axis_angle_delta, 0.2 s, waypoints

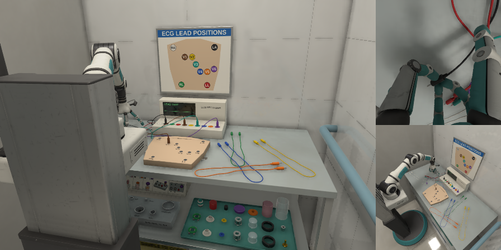R 714 270 37, 0 0 -100, -98 -18 0, 10, tips 0 -12 131, 101 -33 139, 7 11 131, -7 11 131, -102 -33 138. Base. Camera -583 -429 570, 91 22 -35, 23 -97 -3

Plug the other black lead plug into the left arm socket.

position: 0.0 0.0 6.2; rotation: -0.33 0.21 -0.92 1.1; gripper: 0.0; thumb: 0.0 0.9 -0.7; index: -0.6 0.2 0.4; middle: -0.4 -0.7 -0.5; ring: 0.5 -0.7 -0.5; little: 0.5 0.2 0.3
base: 0.0 0.0 0.0
